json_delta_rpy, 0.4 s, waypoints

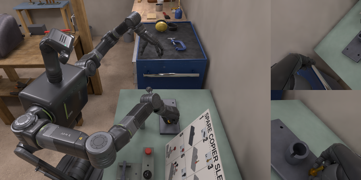R 570 129 854, -1 6 -100, 87 49 2, 7, tips 15 32 125, 16 62 125, 7 45 70, -10 42 61, -22 41 55. L 393 430 1059, 0 0 -100, -100 0 0, 96, tips 15 12 123, 21 -106 124, 4 -106 125, -13 -107 122, -28 -104 102. Base. Camera 644 -535 1617, -27 72 -64, 95 31 -6

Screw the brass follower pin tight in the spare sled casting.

{"right": {"position": {"x": -0.7, "y": 0.3, "z": 0.3}, "rotation": {"roll": 0.0, "pitch": 0.1, "yaw": 0.0}, "grip": 0.15, "thumb": {"thumb_x": -0.6, "thumb_y": -4.1, "thumb_z": -0.8}, "index": {"index_x": 1.0, "index_y": 5.4, "index_z": 0.1}, "middle": {"middle_x": 0.0, "middle_y": 0.0, "middle_z": -0.8}, "ring": {"ring_x": -0.1, "ring_y": 0.0, "ring_z": -0.7}, "little": {"little_x": 0.0, "little_y": 0.0, "little_z": -0.4}}, "left": {"position": {"x": 0.0, "y": 0.2, "z": -0.1}}}
